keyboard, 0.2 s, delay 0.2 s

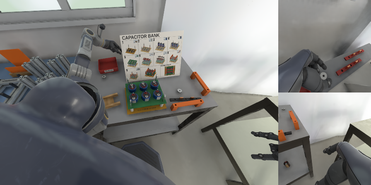R 498 449 49, -40 87 30, 63 2 78, 94, tips 15 -9 124, 24 98 127, 6 102 125, -10 40 66, -21 39 59. L -150 413 700, 73 66 -19, -9 -18 -98, 15, tips 15 -26 124, 15 -68 125, 6 -44 75, -10 -40 66, -22 -39 59. Base. Head 35 54. Camera 521, 0 81 58, 100 0 0

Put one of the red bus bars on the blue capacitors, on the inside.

L> d18 f8 w4
